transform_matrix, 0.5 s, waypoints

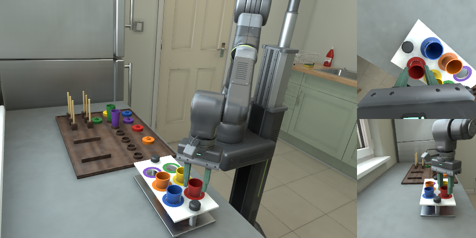R 465 331 89, 0 0 -100, 67 -74 0, 40. Base. Camera 836 800 523, -49 -78 -39, -86 50 9
matrix: 0.745 0.668 -0.002 0.465 0.668 -0.745 -0.004 0.331 -0.004 0.002 -1.000 0.089; gripper: 0.040
base: 0.000 0.000 0.000

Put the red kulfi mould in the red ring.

matrix: 0.745 0.667 -0.001 0.465 0.667 -0.745 -0.003 0.331 -0.003 0.002 -1.000 0.086; gripper: 0.056
